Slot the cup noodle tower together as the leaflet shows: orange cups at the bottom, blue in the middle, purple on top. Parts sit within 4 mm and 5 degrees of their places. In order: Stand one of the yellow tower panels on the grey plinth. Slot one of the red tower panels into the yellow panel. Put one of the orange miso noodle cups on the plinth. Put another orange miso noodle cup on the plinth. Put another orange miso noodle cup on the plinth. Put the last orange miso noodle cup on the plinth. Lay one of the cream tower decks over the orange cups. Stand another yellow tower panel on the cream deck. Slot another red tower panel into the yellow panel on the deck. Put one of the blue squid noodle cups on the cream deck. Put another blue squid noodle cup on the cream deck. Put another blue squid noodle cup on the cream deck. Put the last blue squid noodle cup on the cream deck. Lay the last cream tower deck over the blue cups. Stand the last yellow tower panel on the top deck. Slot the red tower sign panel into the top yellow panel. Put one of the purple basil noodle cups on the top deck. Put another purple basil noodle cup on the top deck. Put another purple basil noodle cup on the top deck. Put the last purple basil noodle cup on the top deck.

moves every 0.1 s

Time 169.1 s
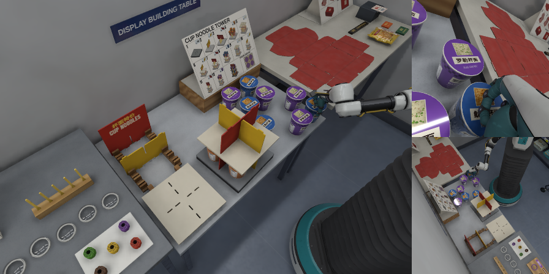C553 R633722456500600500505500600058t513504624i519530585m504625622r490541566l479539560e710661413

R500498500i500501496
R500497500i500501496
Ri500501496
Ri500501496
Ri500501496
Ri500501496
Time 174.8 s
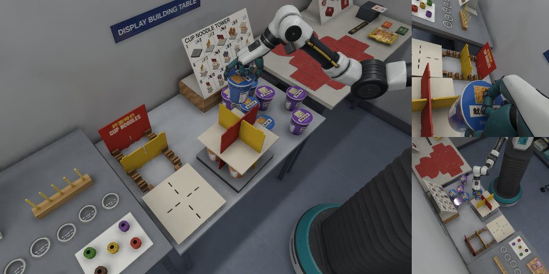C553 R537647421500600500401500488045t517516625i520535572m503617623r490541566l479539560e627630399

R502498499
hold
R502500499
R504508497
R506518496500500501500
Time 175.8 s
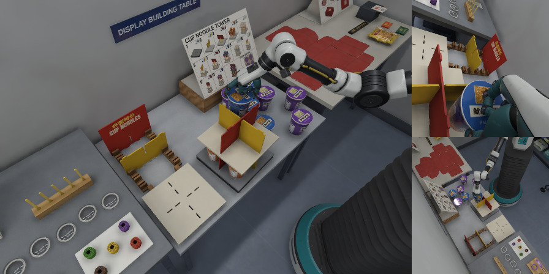C553 R538670420500600500401500488045t517516625i520535572m503617623r490541566l479539560e634640398

R502531498
R502522498
R502514498
R501506499
hold
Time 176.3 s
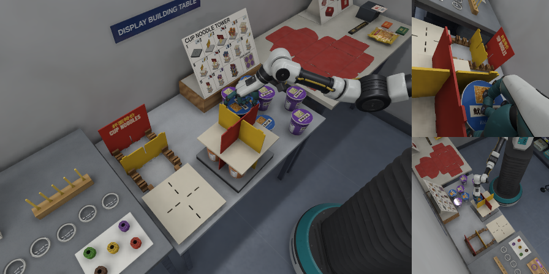C553 R538682420499600500401499488045t517516625i520535572m503617623r490541566l479539560e636643397

hold
Rt497493500m500508498
Rt495480499m500511496
Rt496479498m500513494
Rt498487499m500505498
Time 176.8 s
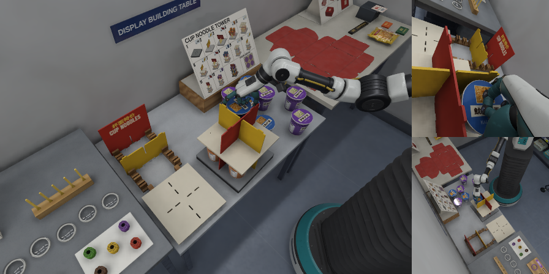C553 R538682420500600500401500488066t513500624i520535572m503628619r490541566l479539560e636643397

Rt500501500m501498502
Rt500507501m501495503
hold
Rt500504500m500498501
hold
hold
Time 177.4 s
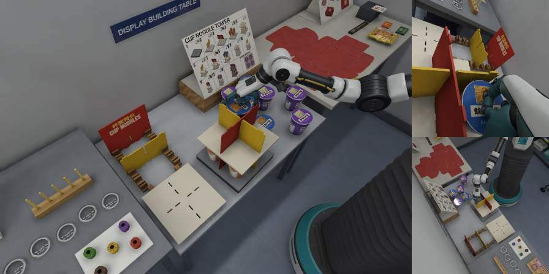C553 R538682420499600500401499488061t513504624i520535572m504625621r490541566l479539560e636643397

hold
R501494498
R501488499
R501481500
R503477503500501501500
R511483518501503502500
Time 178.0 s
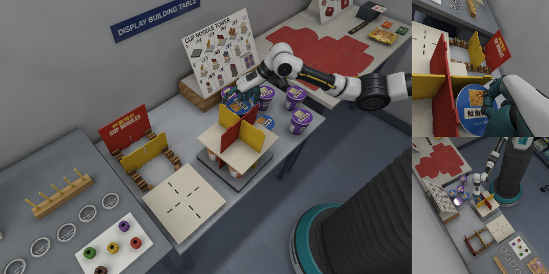C553 R539676421499600500401499489060t513504624i520535572m504625621r490541566l479539560e636642398

R519494533501505503500
R526509537501504503500
R531522530
R533532517500499500500
R534536505500496499500
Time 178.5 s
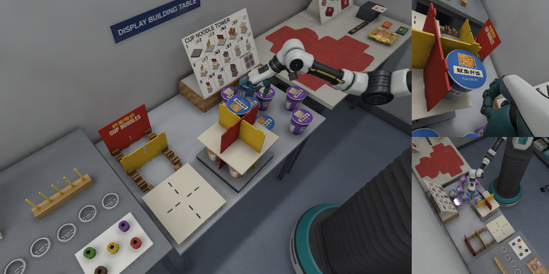C553 R552683437495600501400495493060t513504624i520535572m504625621r490541566l479539560e651649410

R535539497500494499500
R535539493500494498500
R531539490500494498500
R525537487499494498500
R517529487499495498500
